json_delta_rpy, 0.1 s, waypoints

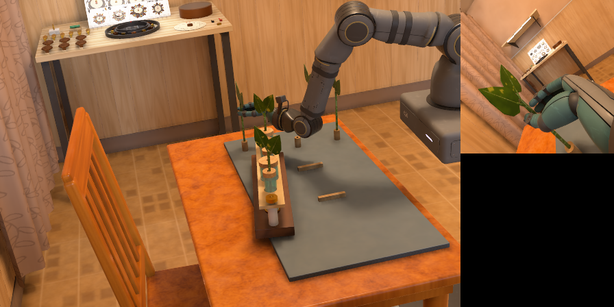R 587 -252 136, 98 -21 -4, -21 -98 0, 12, tips 13 27 104, 18 52 105, 4 52 105. Base. Camera 752 1483 845, -6 -90 -43, -99 12 -11

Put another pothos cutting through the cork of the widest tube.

{"arm": {"position": {"x": -1.8, "y": 0.3, "z": 0.1}, "grip": 0.14, "thumb": {"thumb_x": 0.1, "thumb_y": 0.6, "thumb_z": 0.0}, "index": {"index_x": -0.1, "index_y": -0.5, "index_z": 0.0}, "middle": {"middle_x": 0.0, "middle_y": 0.1, "middle_z": 0.0}}, "base": {"forward": 0.6, "left": 0.5, "turn_left": 0.0}}
